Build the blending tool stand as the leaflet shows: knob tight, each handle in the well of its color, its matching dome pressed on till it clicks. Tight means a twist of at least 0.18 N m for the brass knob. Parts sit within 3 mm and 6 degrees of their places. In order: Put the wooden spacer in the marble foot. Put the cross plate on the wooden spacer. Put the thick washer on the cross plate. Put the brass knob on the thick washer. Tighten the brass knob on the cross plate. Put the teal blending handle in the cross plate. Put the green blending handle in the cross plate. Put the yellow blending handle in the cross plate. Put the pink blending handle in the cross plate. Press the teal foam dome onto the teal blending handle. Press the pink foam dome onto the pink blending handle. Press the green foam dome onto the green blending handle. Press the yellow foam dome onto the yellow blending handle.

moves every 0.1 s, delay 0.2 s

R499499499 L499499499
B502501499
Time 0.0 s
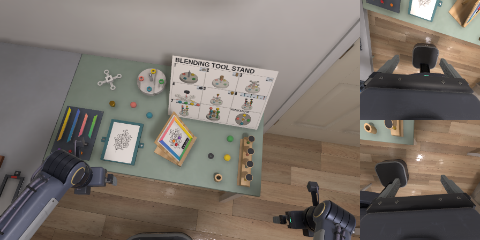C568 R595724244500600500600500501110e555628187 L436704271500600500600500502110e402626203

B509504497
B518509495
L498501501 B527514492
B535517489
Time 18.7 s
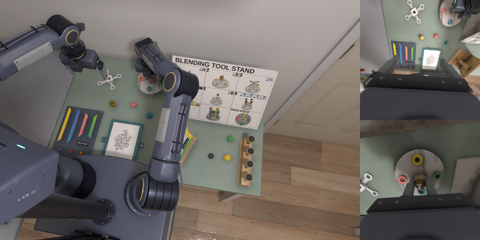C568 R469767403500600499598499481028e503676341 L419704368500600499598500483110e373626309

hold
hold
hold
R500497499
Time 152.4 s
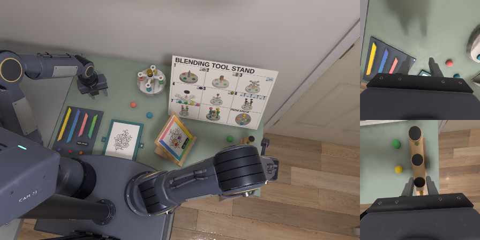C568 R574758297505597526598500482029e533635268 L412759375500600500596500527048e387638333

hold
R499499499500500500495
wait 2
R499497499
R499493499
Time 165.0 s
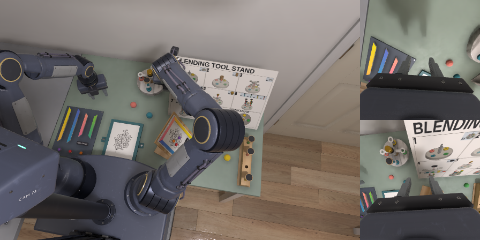C568 R497723367505596526598500482048e523634289 L412759375500600500596500527048e387638333

R545503474
R545503474
R544503475
R545504476
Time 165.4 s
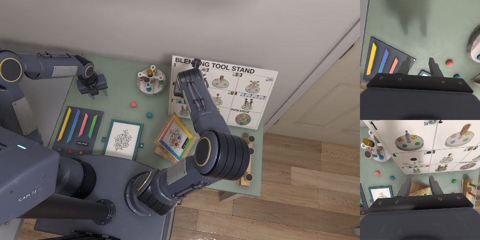C568 R516724356505597526598500482048e523630274 L412759375500600500596500527048e387638333

R545505477
R546505476
R546505476
R546505476
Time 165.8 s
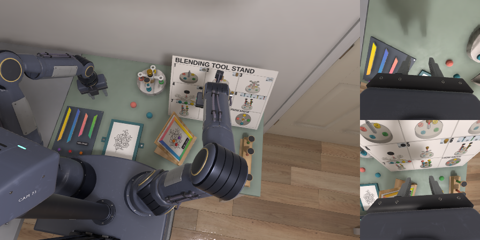C568 R535726346505597526598500482048e521628266 L412759375500600500596500527048e387638333

R545505477
R546506477
R547506477
R547507476e515508500
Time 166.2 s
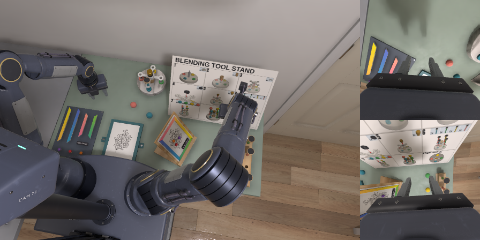C568 R554729336505597526598500482048e520628263 L412759375500600500596500527048e387638333

R544509477
R535513481
R523517487
R513521492
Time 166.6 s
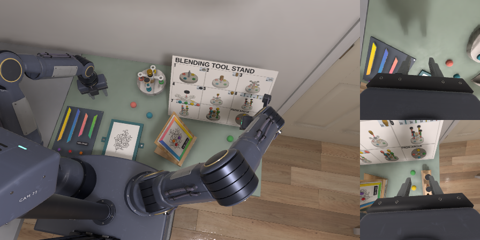C568 R573733326505597526598500482048e526631263 L412759375500600500596500527048e387638333

R507524496
R503524498
R500520499
R498514499
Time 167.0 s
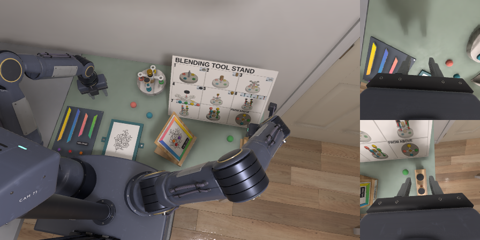C568 R579742324505597525598500482048e533635265 L412759375500600500596500527048e387638333

R497508500
R498503500
hold
hold
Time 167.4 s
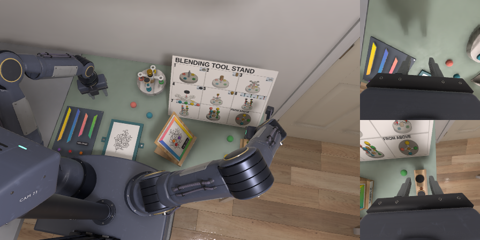C568 R579748324505597525598500482048e536638267 L412759375500600500596500527048e387638333

hold
hold
hold
R499498499
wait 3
R499501500
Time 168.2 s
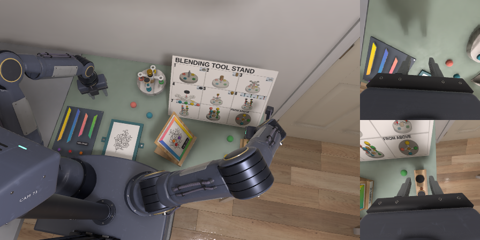C568 R578748324505597525598499482048e536638267 L412759375500600500596500527048e387638333

R499504500500500500497
R499510500
R499514499
R499516499
R499516500499500500500
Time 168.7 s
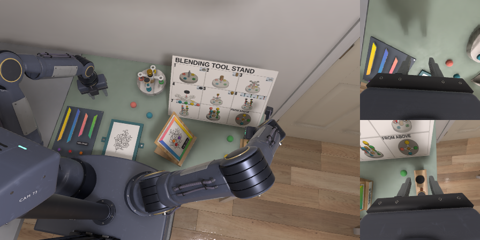C568 R578750324505597525598500482048e538639268 L412759375500600500596500527048e387638333

R499512500
R499506499
R499502498
R499500498500500500497
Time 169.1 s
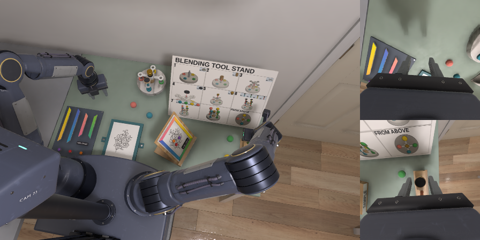C568 R578757324505597524598500482045e542642270 L412759375500600500596500527048e387638333

hold
hold
R499499500501500500495
R499499500501500500495
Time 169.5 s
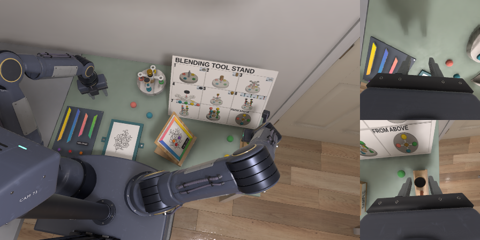C568 R578758324505597524598500482045e542643270 L412759375500600500596500527048e387638333

R499499499500500500495
R499499499500500500495
R499499499500500500495
R499499499500500500495
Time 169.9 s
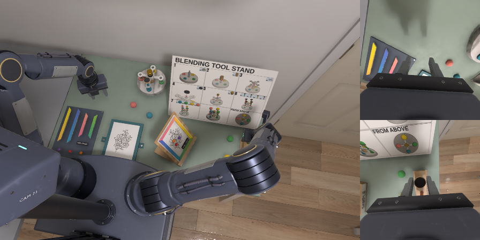C568 R578758324504597525598500482035e542643270 L412759375500600500596500527048e387638333

R499499499500500500495
hold
R499499499500500500495
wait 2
R499496499
R499492499
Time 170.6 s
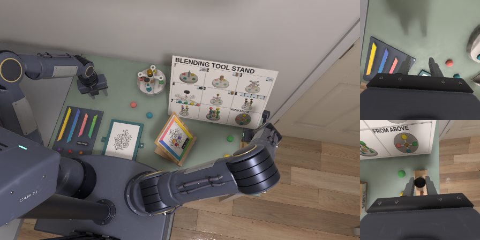C568 R578758324504597525598500482029e542643270 L412759375500600500596500527048e387638333

R499485500
R499479500
R499474500
R499470499
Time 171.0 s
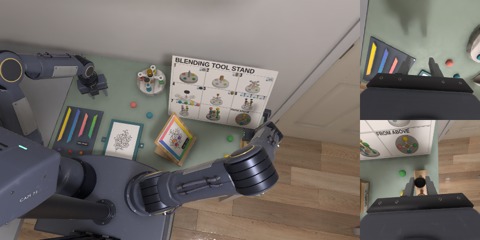C568 R578754324504597525598500482029e540641269 L412759375500600500596500527048e387638333

R499460499
R498452499
R489451504
R479457509500501500500
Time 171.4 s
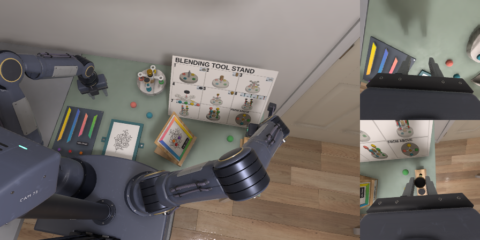C568 R578737324504597525598500482029e530634265 L412759375500600500596500527048e387638333

R474469513500508500500
R472482513500514500500
R466489517500517500500
R459491520500518500500
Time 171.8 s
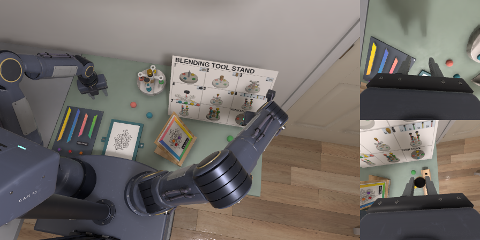C568 R570724328506597524597500475029e522629262 L412759375500600500596500527048e387638333

R456492522500517500500
R455493523500517500500
R455494522500517501500
R454494522501518501500
